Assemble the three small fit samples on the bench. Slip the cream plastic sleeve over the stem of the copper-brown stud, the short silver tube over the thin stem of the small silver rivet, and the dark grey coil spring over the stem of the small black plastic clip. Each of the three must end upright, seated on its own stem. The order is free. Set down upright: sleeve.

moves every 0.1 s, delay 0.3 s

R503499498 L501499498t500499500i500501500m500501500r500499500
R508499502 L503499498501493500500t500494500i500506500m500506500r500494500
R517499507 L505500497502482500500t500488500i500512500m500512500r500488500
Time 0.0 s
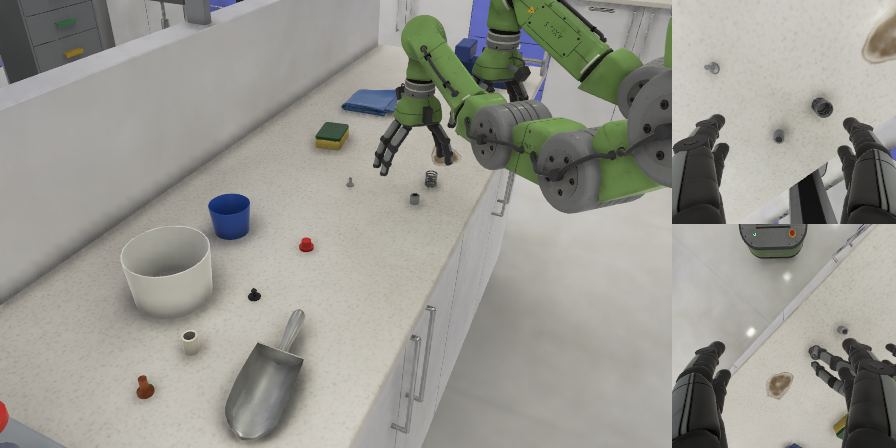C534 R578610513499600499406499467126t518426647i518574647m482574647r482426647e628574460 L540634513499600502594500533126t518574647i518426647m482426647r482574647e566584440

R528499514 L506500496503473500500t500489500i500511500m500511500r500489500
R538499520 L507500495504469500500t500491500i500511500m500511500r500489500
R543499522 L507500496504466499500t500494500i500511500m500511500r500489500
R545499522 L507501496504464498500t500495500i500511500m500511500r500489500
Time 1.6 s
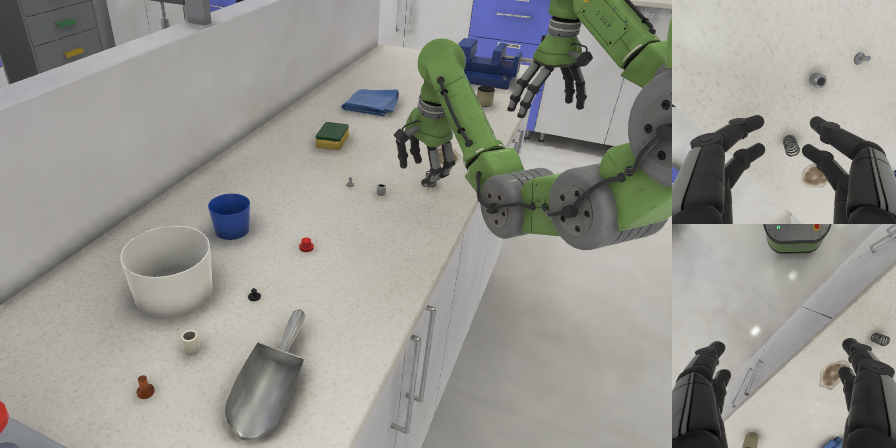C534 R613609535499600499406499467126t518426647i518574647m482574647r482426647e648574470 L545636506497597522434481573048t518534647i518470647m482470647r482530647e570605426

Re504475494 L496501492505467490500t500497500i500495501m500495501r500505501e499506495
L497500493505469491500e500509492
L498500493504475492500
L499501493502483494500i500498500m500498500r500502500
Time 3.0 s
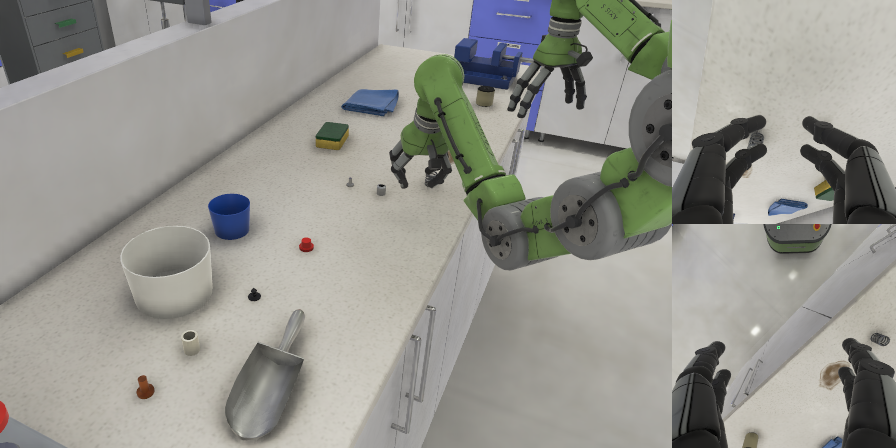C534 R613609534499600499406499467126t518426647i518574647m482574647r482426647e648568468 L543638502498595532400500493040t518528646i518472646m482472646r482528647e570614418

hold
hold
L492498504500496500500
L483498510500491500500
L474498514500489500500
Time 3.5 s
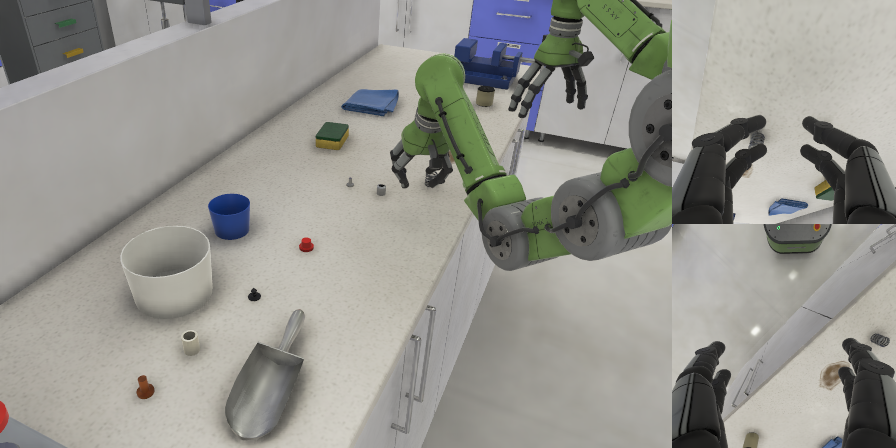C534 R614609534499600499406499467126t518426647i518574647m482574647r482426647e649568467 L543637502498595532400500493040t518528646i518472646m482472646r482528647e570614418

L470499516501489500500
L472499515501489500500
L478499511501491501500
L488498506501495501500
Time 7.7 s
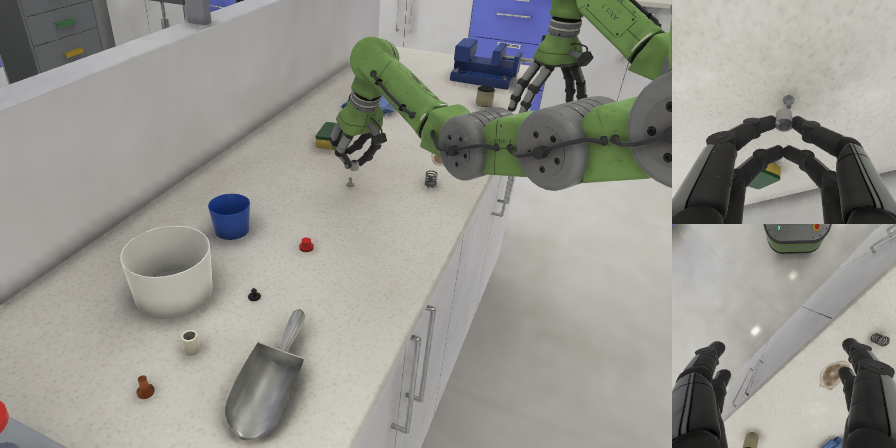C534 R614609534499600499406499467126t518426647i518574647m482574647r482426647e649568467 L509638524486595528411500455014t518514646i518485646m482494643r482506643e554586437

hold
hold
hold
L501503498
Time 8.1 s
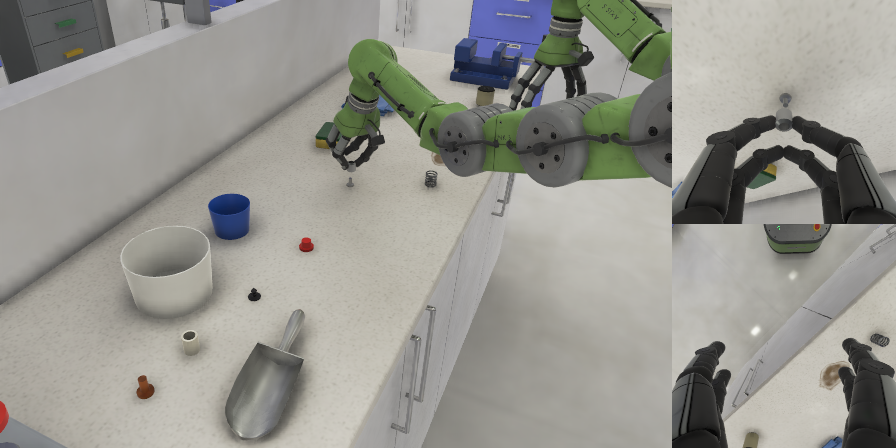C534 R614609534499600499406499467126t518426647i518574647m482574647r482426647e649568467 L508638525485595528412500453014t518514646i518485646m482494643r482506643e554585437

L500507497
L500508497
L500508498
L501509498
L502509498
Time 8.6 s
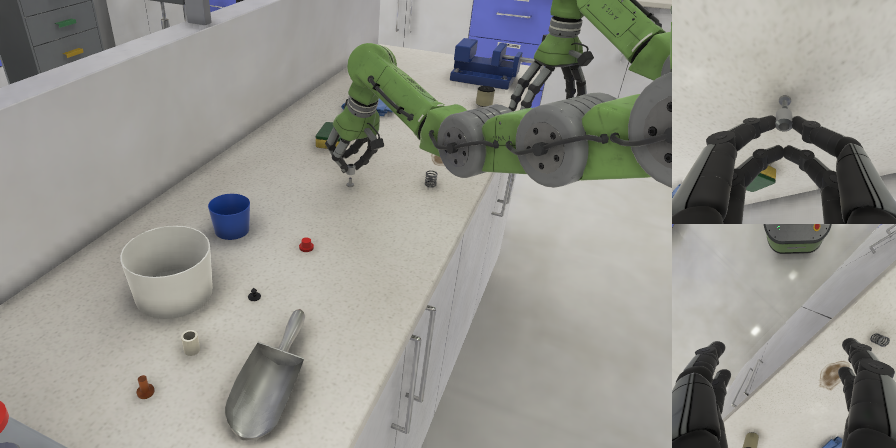C534 R614609534499600499406499467126t518426647i518574647m482574647r482426647e649568467 L507641525485595528412500453014t518514646i518485646m482494643r482506643e554585437

L502507498
L502504498
hold
hold
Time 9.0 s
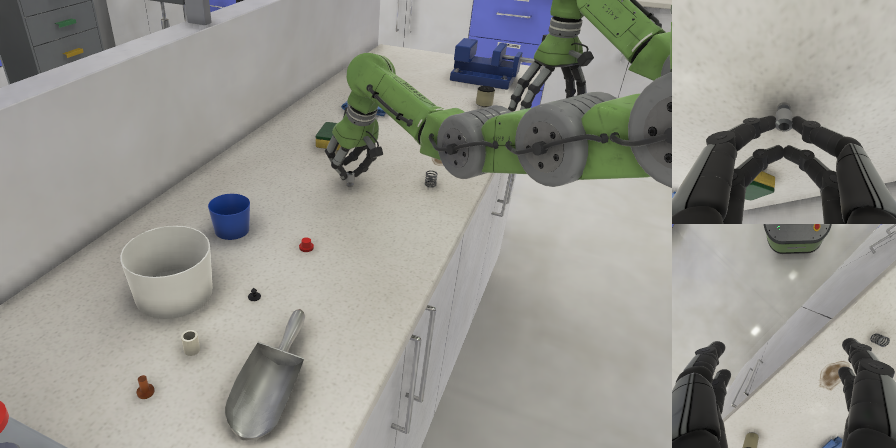C534 R614609534499600499406499467126t518426647i518574647m482574647r482426647e649568467 L507645524485595528412500453014t518514646i518485646m482494643r482506643e554585437

Lt500493498i500510497m500503499r500497499
Lt500498499i500503499m500501500r500499500
Lt500501500i500499500m500499500r500501500
Lt500501500i500499500m500499500r500501500
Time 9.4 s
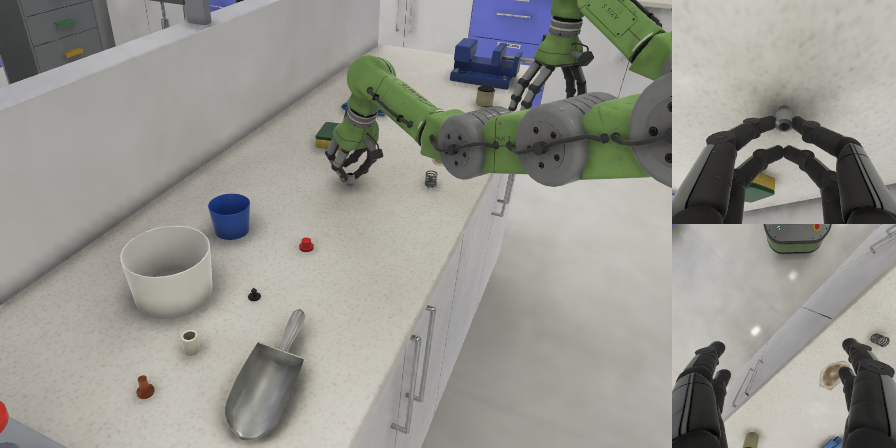C534 R614609534499600499406499467126t518426647i518574647m482574647r482426647e649568467 L507646524485595528412500453014t518514646i518485646m482494643r482506643e554586437

Lt500502500i500498500m500498500r500502500
Lt500502500i500498500m500497500r500503500
Lt500506500i500495500m500492501r500508501
Lt500511500i500489500m500484502r500516502
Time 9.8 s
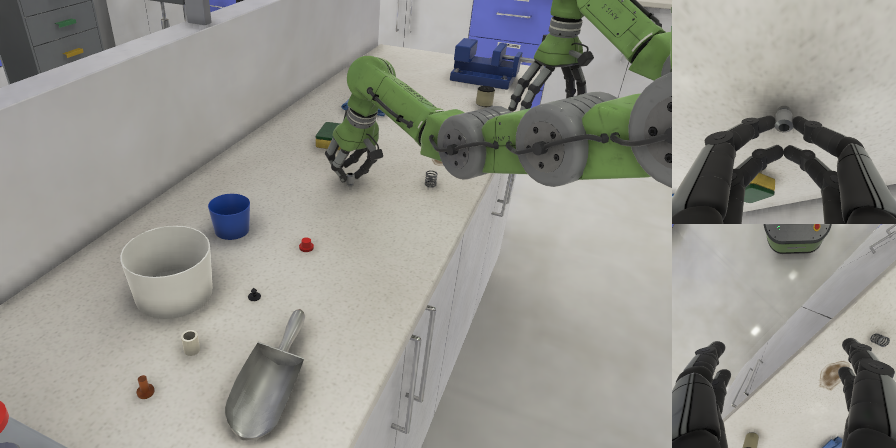C534 R614609534499600499406499467126t518426647i518574647m482574647r482426647e649568467 L507646524485595528412500453017t518516647i518483647m482492644r482508644e554586437

Lt500509500i500491500m500485502r500515502
Lm500489502r500511502
Lm500494501r500506501
hold
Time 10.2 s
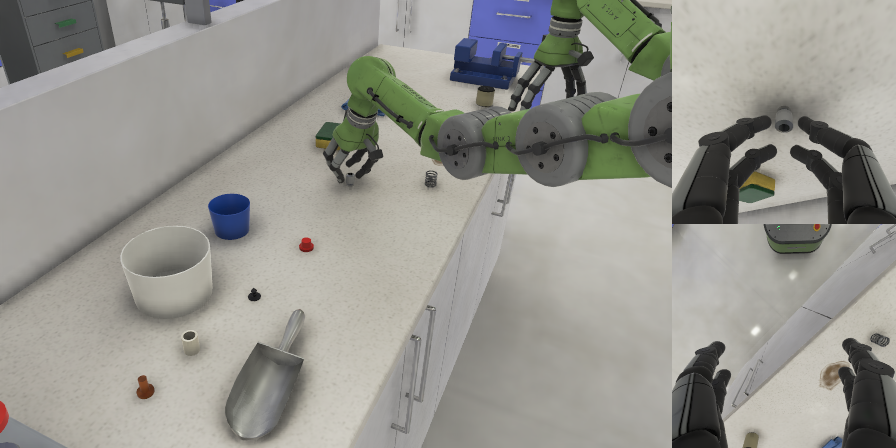C534 R614609534499600499406499467126t518426647i518574647m482574647r482426647e649568467 L507646524485595528412500453033t518525647i518476647m482481645r482519645e554586437

Lm500498500r500502500
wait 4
L502499497
hold
hold
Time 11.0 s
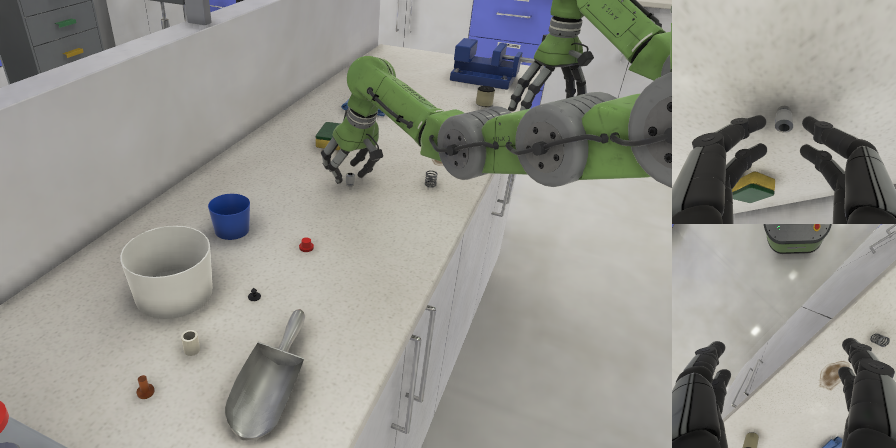C534 R614609534499600499406499467126t518426647i518574647m482574647r482426647e649568467 L507646524485595528412500453040t518528647i518472647m482472646r482528646e554586437

hold
L503487498t500504500i500496500m500496500r500504500
L507475498
L520471498i500497500
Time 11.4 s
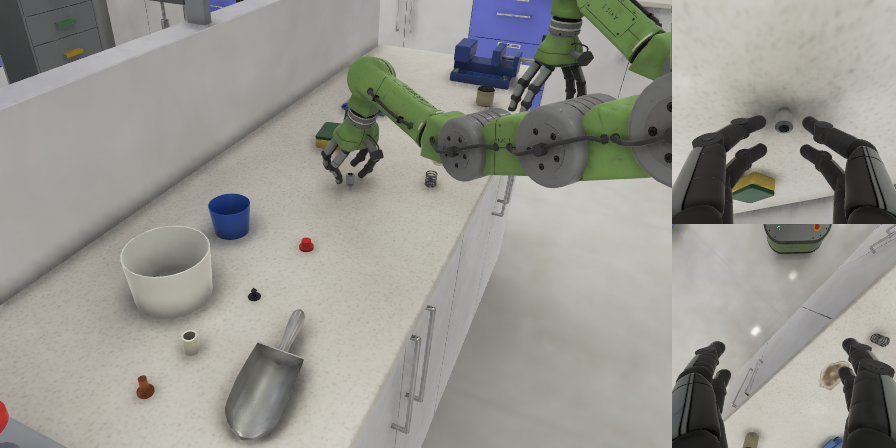C534 R614609534499600499406499467126t518426647i518574647m482574647r482426647e649568467 L507646524485595528412500453040t518528647i518472647m482472646r482528646e554586437

L534476497500499500500
L545485496
L552493496499499500500
L554498495499499500500
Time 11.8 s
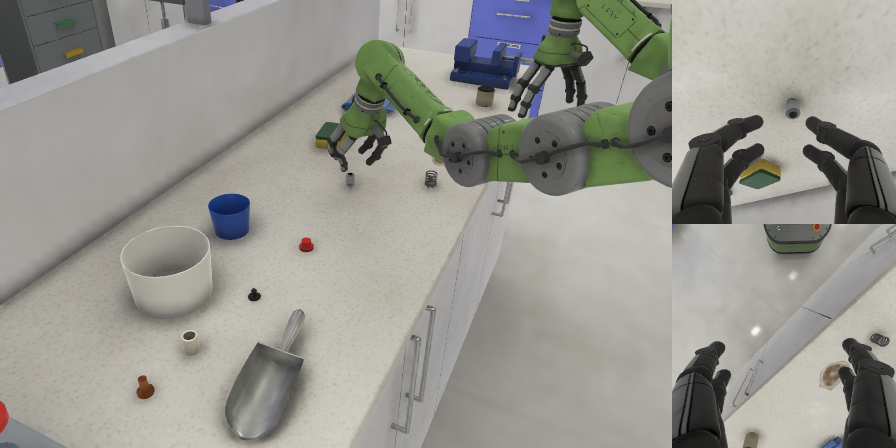C534 R614609534499600499406499467126t518426647i518574647m482574647r482426647e649568467 L513637524485595529412500453047t518532647i518469647m482469646r482531646e556588436

L554500495
L552500495499499499500
L550501496
L540502497500499500500
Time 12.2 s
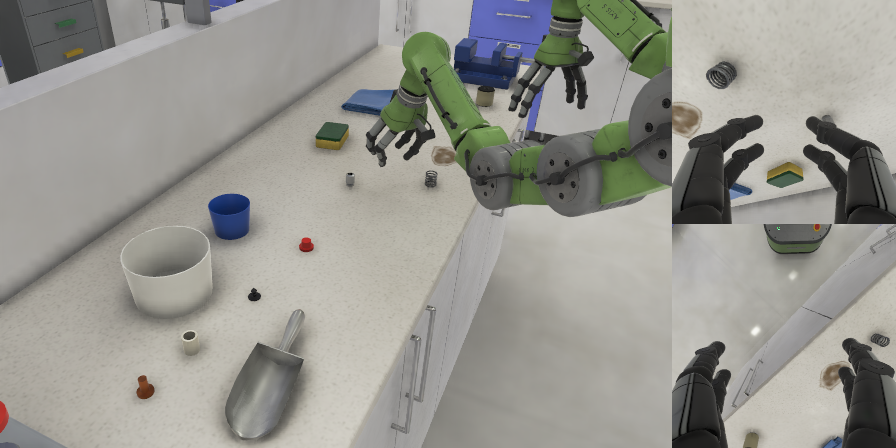C534 R614609534499600499406499467126t518426647i518574647m482574647r482426647e649568467 L534634522484594529412500452047t518532647i518469647m482469646r482531646e567598434

L529504497500499500500
L516502498
hold
hold
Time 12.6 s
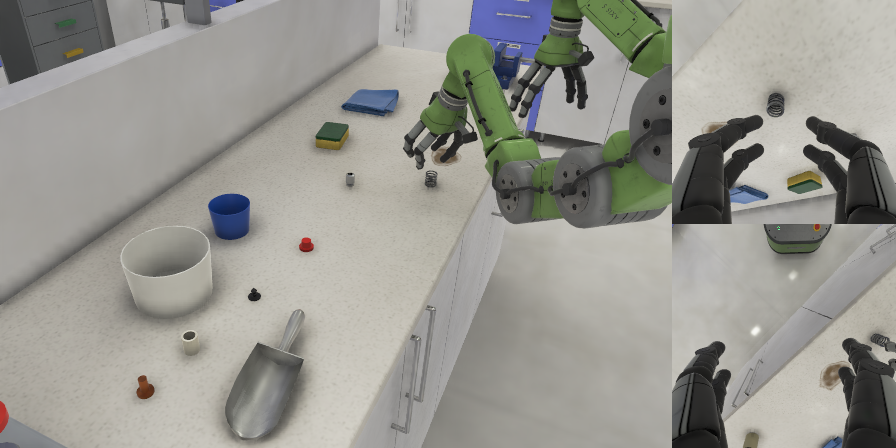C534 R614609534499600499406499467126t518426647i518574647m482574647r482426647e649568467 L553635521484594529413500450047t518532647i518469647m482468646r482531646e577603432

hold
hold
hold
L500499499
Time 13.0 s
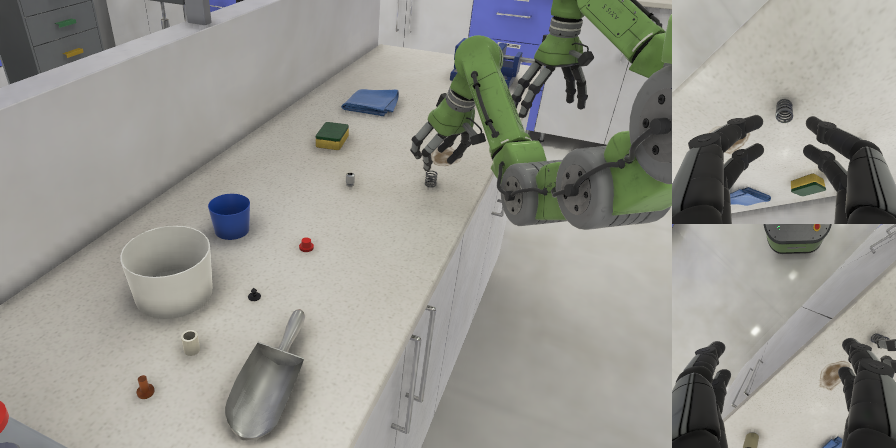C534 R614609534499600499406499467126t518426647i518574647m482574647r482426647e649568467 L555635521484595528413500450047t518532647i518469647m482468646r482531646e579604431

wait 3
L499507501
L497514504
L496518506
L496518507
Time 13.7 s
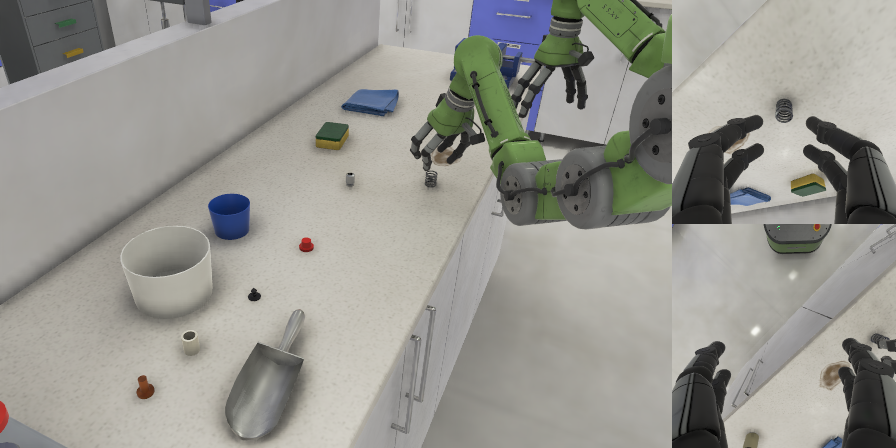C534 R614609534499600499406499467126t518426647i518574647m482574647r482426647e649568467 L555636521484595528413500450047t518532647i518469647m482468646r482531646e578604431

L496516505
L497511502
L499506500
hold
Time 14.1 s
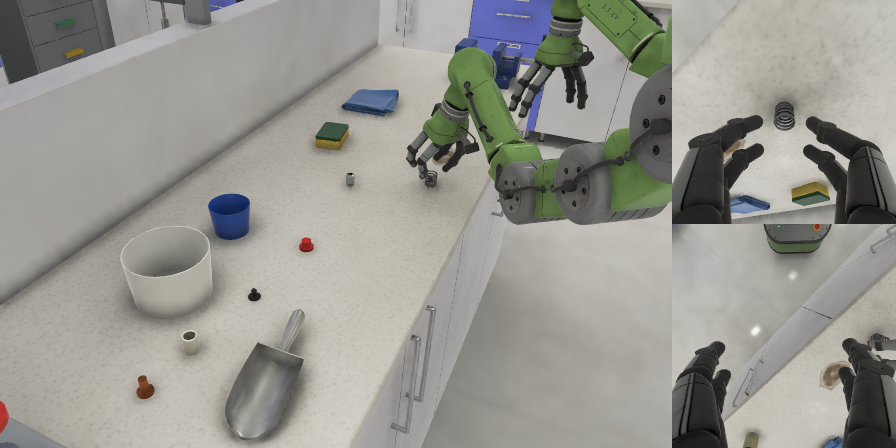C534 R614609534499600499406499467126t518426647i518574647m482574647r482426647e649568467 L553643524484595528413500450047t518532647i518469647m482468646r482531646e578604432

hold
hold
Lt500497500i500503500m500502500r500498500
Lt500491500i500508500m500508500r500492500
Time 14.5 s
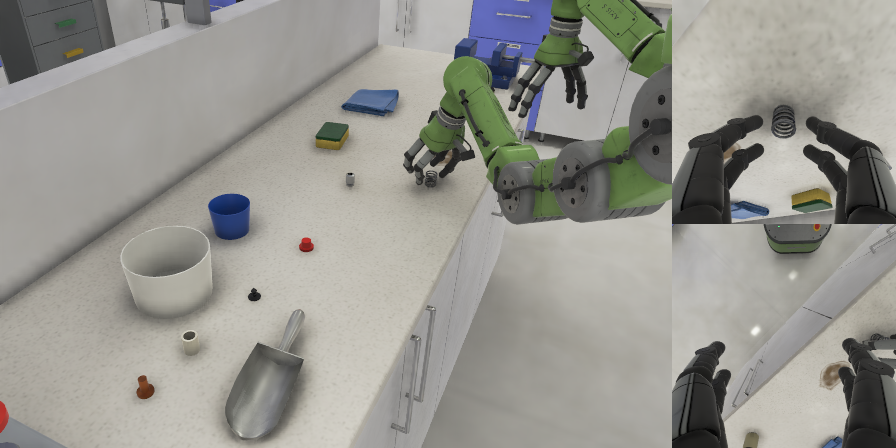C534 R614609534499600499406499467126t518426647i518574647m482574647r482426647e649568467 L552646525484595528413500450047t518532647i518469647m482468646r482531646e577604432

Lt500488500i500512500m500511500r500489500
Lt500488500i500512500m500511500r500489500
Lt500489500i500512500m500511500r500489500
Lt500495500i500505500m500510500r500490500
Lt500497498i500505498m500502499r500498499
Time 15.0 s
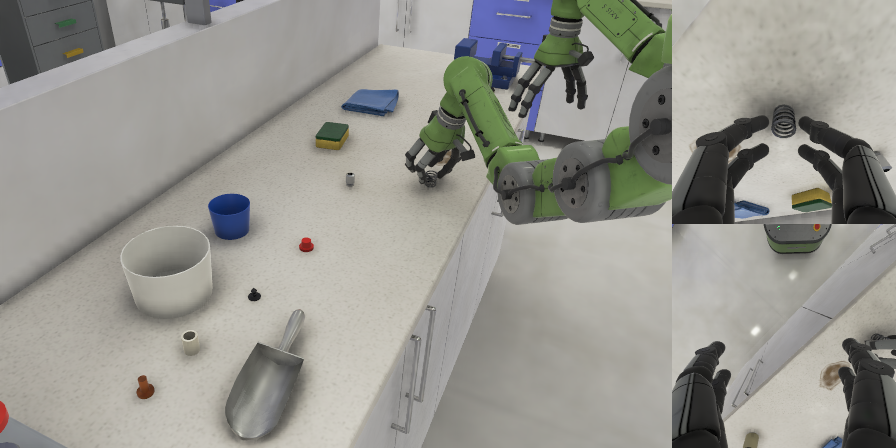C534 R614609534499600499406499467126t518426647i518574647m482574647r482426647e649568467 L552646525484595528413500450028t518521647i518477647m482477646r482523646e577604432

Lt500494496i500510495m500504497r500496497
Lt500491496i500515494m500507496r500493496
Li500514495
Lt500490497i500514495m500505498r500495498
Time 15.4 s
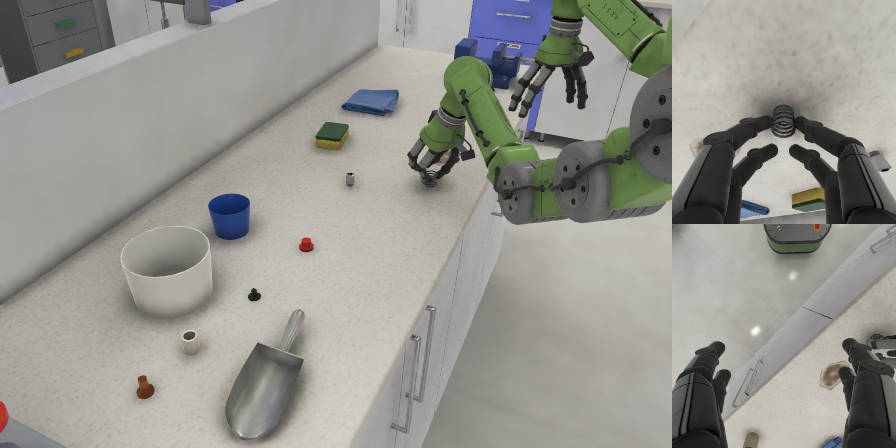C534 R614609534499600499406499467126t518426647i518574647m482574647r482426647e649568467 L553646525484595528413500450022t518518647i518480647m482485646r482515646e577604432

hold
hold
L500489498
L499480497
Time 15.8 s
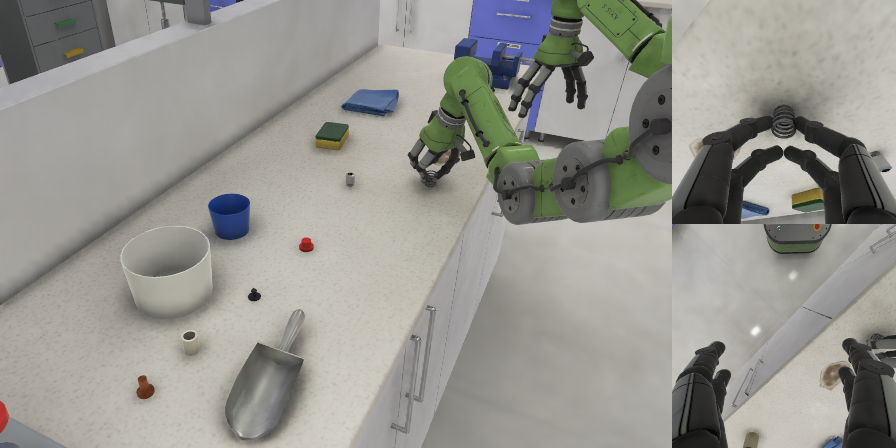C534 R614609534499600499406499467126t518426647i518574647m482574647r482426647e649568467 L552646525484595528413500450020t518517646i518481646m482492642r482508642e577604432

L492475490
L483476480
L473483470499499500500
L467491463499498500500
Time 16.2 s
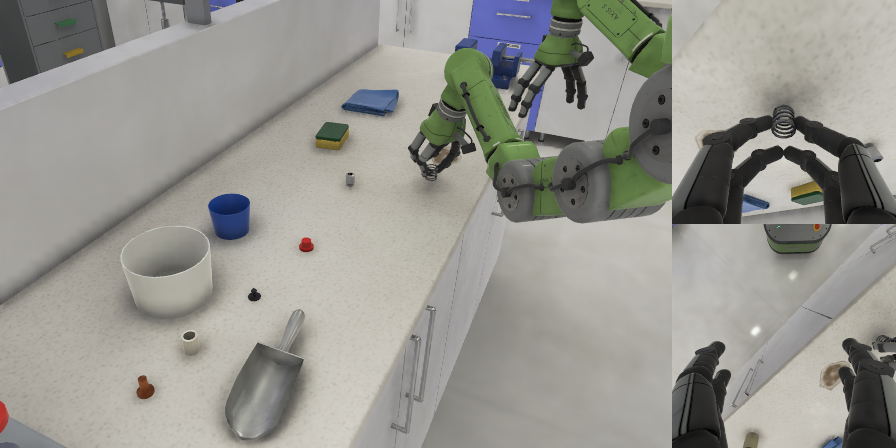C534 R614609534499600499406499467126t518426647i518574647m482574647r482426647e649568467 L552641524484595528413500450020t518517647i518481646m482492642r482508642e577603432

L464497460499496500500
L463499459499494500500
L463500459499493499500
L464500459499492499500
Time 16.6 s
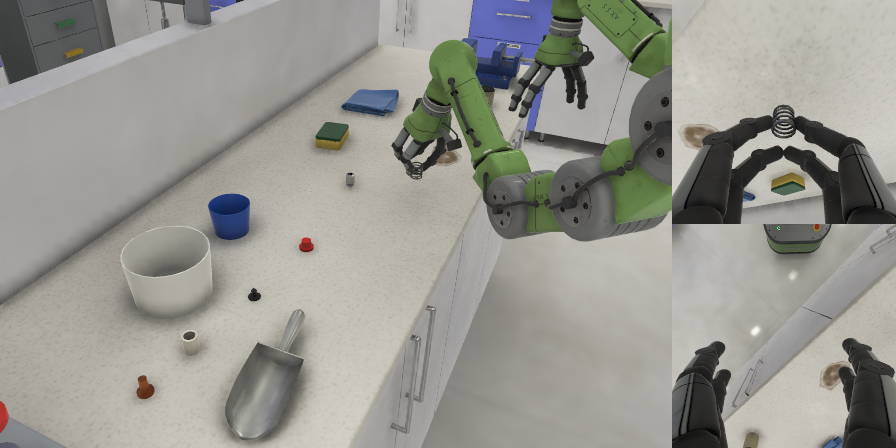C534 R614609534499600499406499467126t518426647i518574647m482574647r482426647e649568467 L540635511484595528414500449020t518517647i518481646m482492642r482508642e573607427

L464500459499492500500
L465500460499491500500e487509485
L464500459499490500500
L464499459499490500500
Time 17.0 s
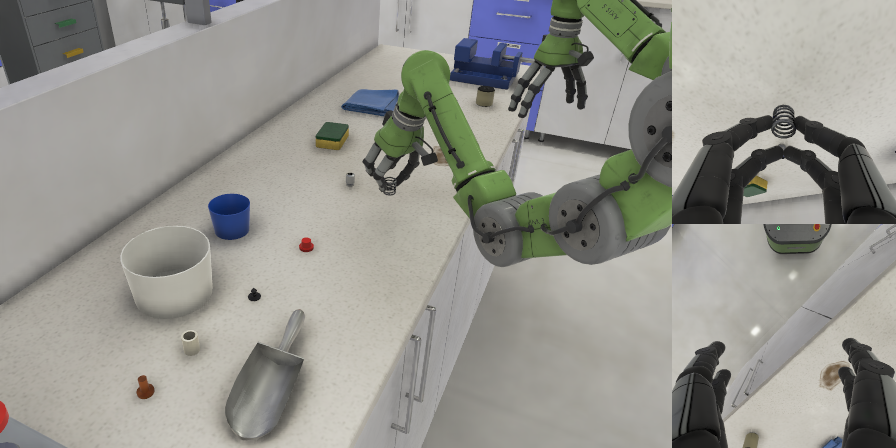C534 R614609534499600499406499467126t518426647i518574647m482574647r482426647e649568467 L524635495482595526420501440020t518517647i518481646m482492642r482508642e567612418

L464498460499490500500
L464499461499490500500
L465499460499490501500
L466498460499491501500
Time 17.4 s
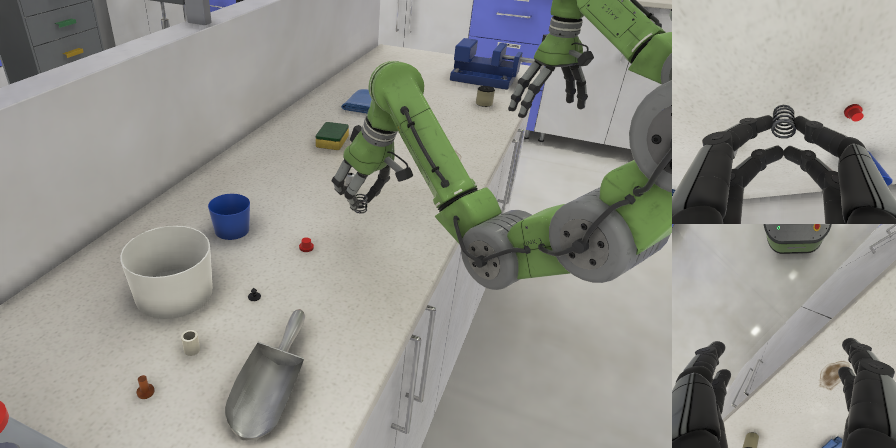C534 R614609534499600499406499467126t518426647i518574647m482574647r482426647e649568467 L508635478479595523429501429020t518517647i518481646m482492642r482508642e561615410

L467498460500491501500
L467498460500490500500
L467498460500491500500
L466498460500492501500
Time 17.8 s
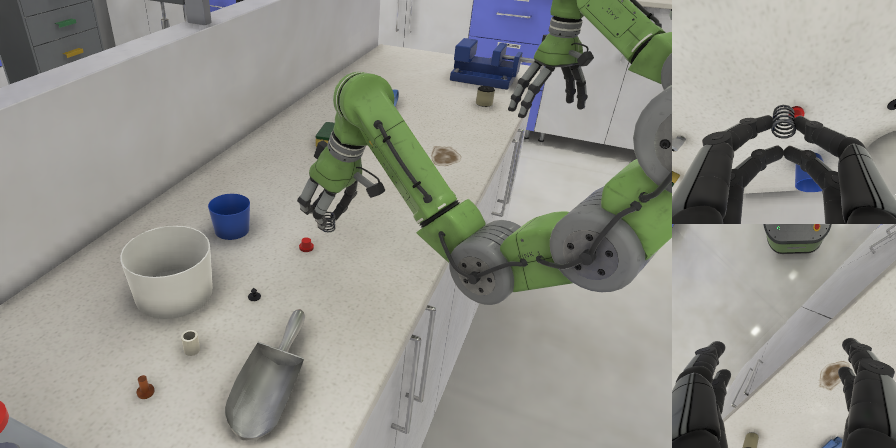C534 R614609534499600499406499467126t518426647i518574647m482574647r482426647e649568467 L492635461476595519440501420020t518517647i518481646m482492642r482508642e556616404

L465498461500492501500
L466497462500492501500
L471498466500494501500
L476500472500496501500
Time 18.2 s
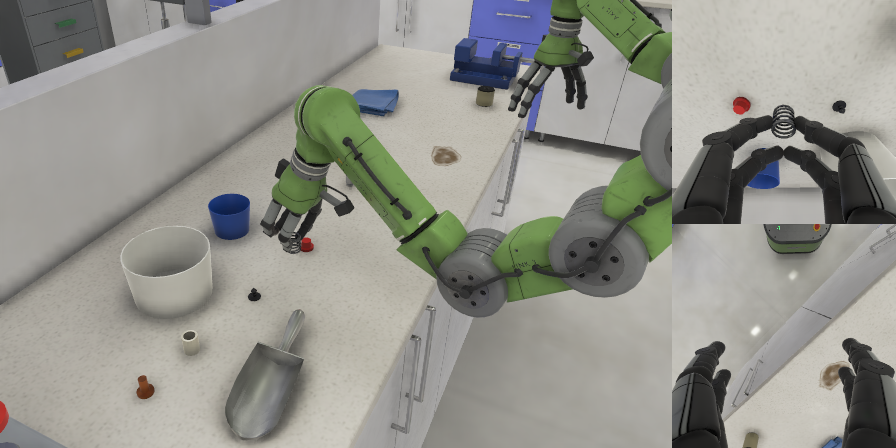C534 R614609534499600499406499467126t518426647i518574647m482574647r482426647e649568467 L477635444473595516451501413020t518517647i518481646m482492642r482508642e550615397

L484503481
L492505489
L498502495
hold
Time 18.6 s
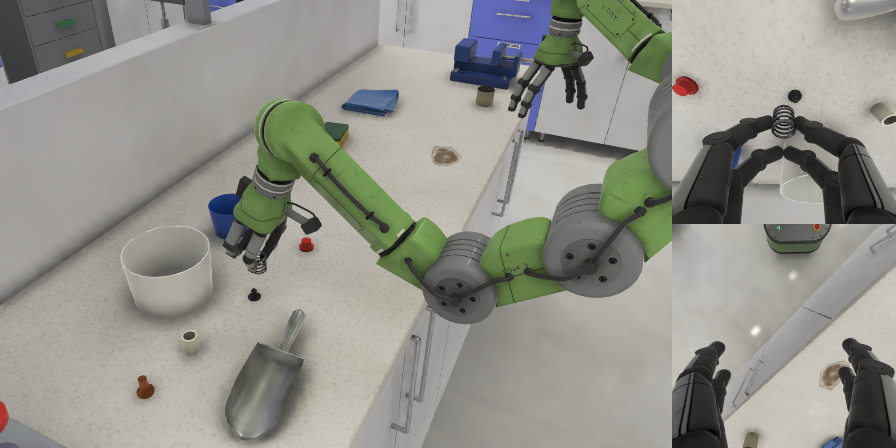C534 R614609534499600499406499467126t518426647i518574647m482574647r482426647e649568467 L464635431472595515457501409020t518517647i518481646m482492642r482508642e544614392

L501499500500499501500
hold
hold
L502498499
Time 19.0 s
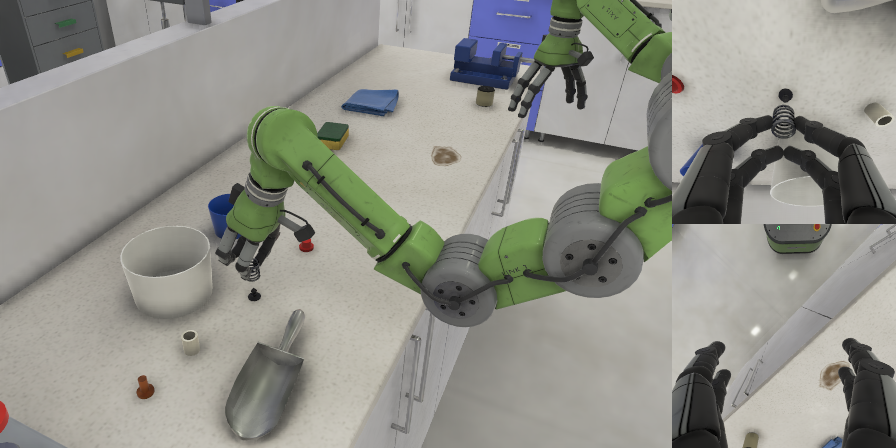C534 R614609534499600499406499467126t518426647i518574647m482574647r482426647e649568467 L463636429471595514458501409020t518517647i518481646m482492642r482508642e543614391

hold
L502501498
L503505496
L503508496
L502508497
L502509499
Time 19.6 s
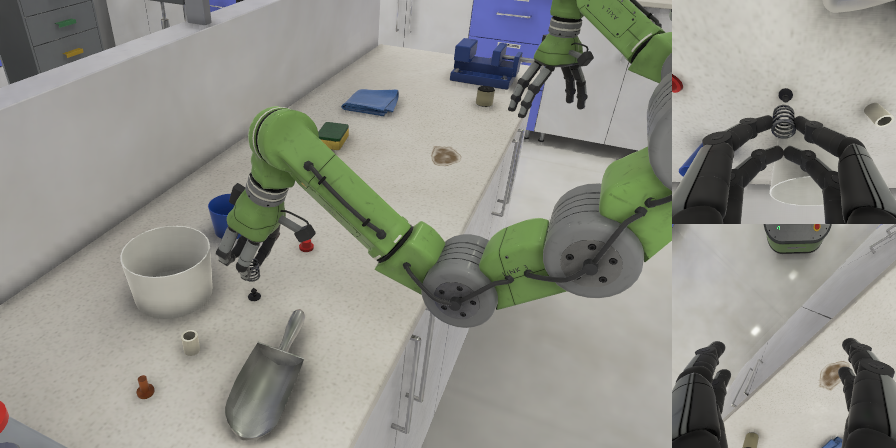C534 R614609534499600499406499467126t518426647i518574647m482574647r482426647e649568467 L463637429471595514458501409020t518517647i518481646m482492642r482508642e543614391

L502511500
L502512500
L502511499
L501508499
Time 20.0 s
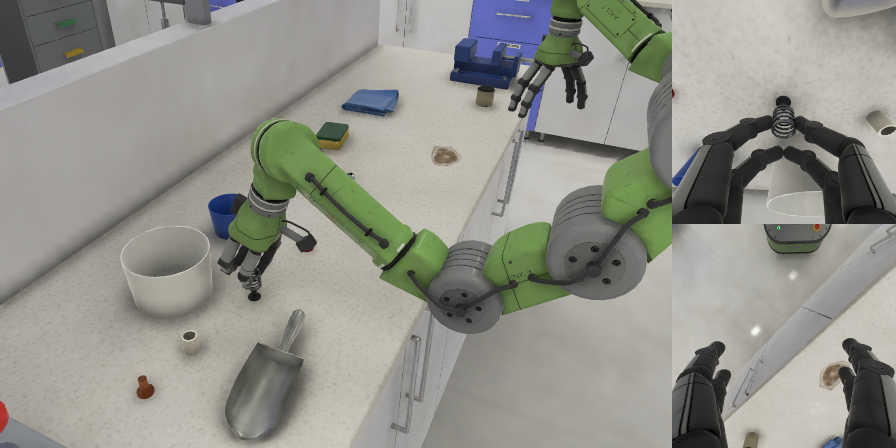C534 R614609534499600499406499467126t518426647i518574647m482574647r482426647e649568467 L463641428471595514458501409020t518517647i518481646m482492642r482508642e545616390

L501505499
L501503499
hold
hold
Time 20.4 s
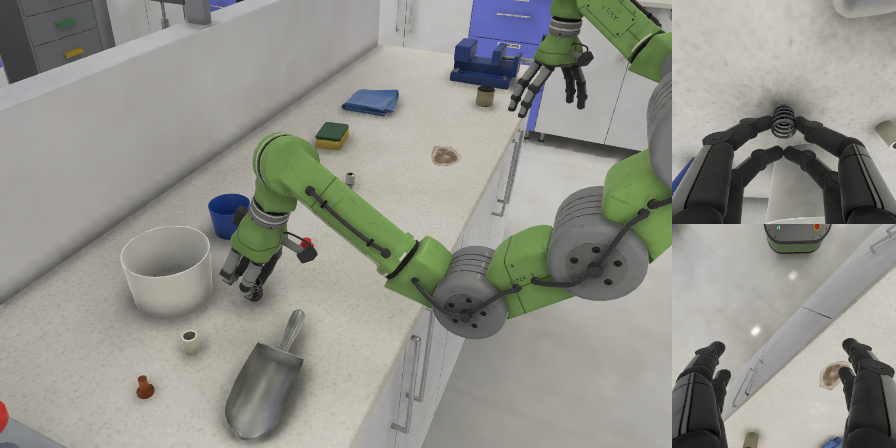C534 R614609534499600499406499467126t518426647i518574647m482574647r482426647e649568467 L463646428471595514458501409020t518517647i518481646m482492642r482508642e546617389

Lt500493497i500511496
Lt500497499i500504499
Lt500501500i500499500m500499500r500501500
Lt500501500i500499500m500498500r500502500
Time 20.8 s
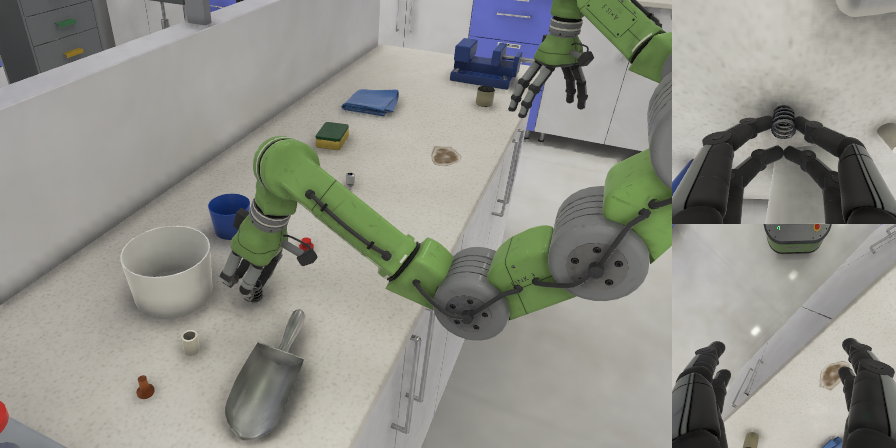C534 R614609534499600499406499467126t518426647i518574647m482574647r482426647e649568467 L463647428471595514458501409020t518517646i518481646m482492642r482508642e547618389

Lt500502500i500498500m500497500r500503500
Lt500502500i500498500m500497500r500503500
Lt500506500i500495500m500492502r500508502
Lt500510500i500490500m500484503r500516503
Lt500510500i500491500m500483503r500517503
Lm500486502r500514502
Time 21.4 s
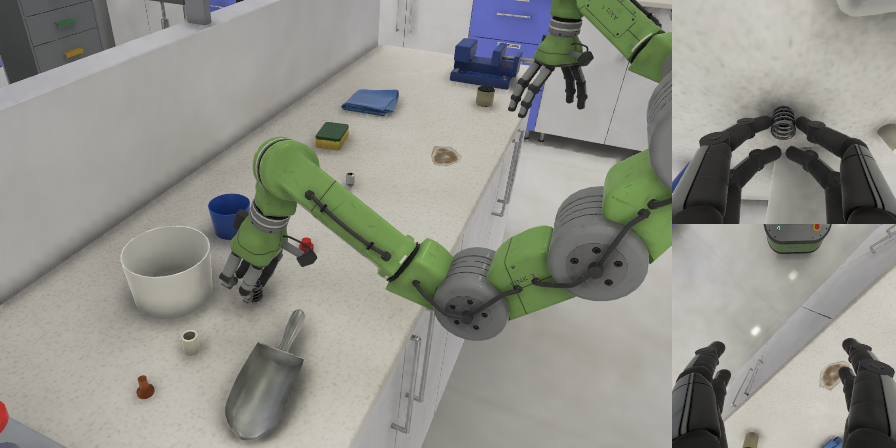C534 R614609534499600499406499467126t518426647i518574647m482574647r482426647e649568467 L463647428471595514458501409026t518520647i518478647m482489642r482511642e547618389

Li500498500
Lm500496501r500504501
Lm500498501r500502501
hold
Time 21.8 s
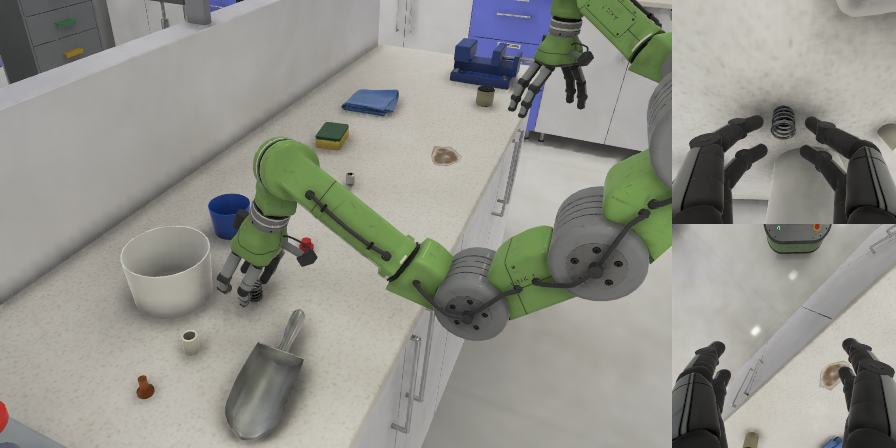C534 R614609534499600499406499467126t518426647i518574647m482574647r482426647e649568467 L463647428471595514458501409046t518531647i518469647m482472646r482528646e547618389

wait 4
L502499500
hold
hold
hold
L501487499
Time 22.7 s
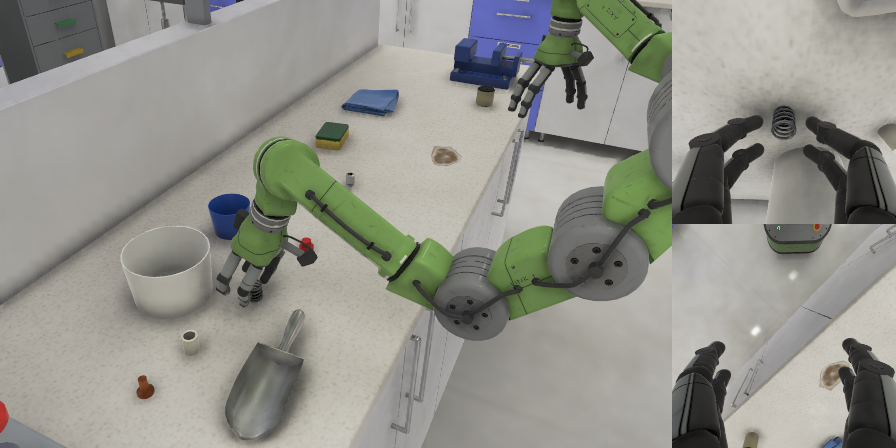C534 R614609534499600499406499467126t518426647i518574647m482574647r482426647e649568467 L463647428471595514458501409047t518531647i518469647m482469647r482531647e547618389

L499475496500501500500
L493468485500504500500
L488471472499507499500
L482480462499509499500
L478490457500510500500
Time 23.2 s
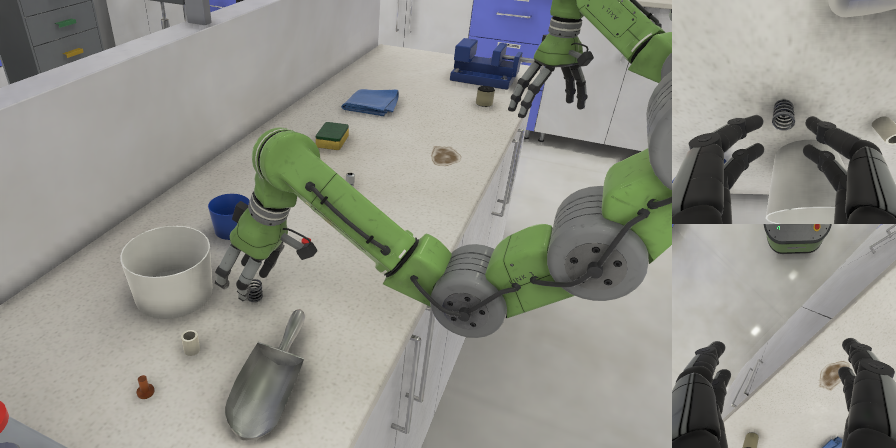C534 R614609534499600499406499467126t518426647i518574647m482574647r482426647e649568467 L463642428471594514458501409047t518531647i518469647m482469647r482531647e545616389

L477498456500510500500
L479499458500510500500
L484501466500509501500
L488502475500508501500
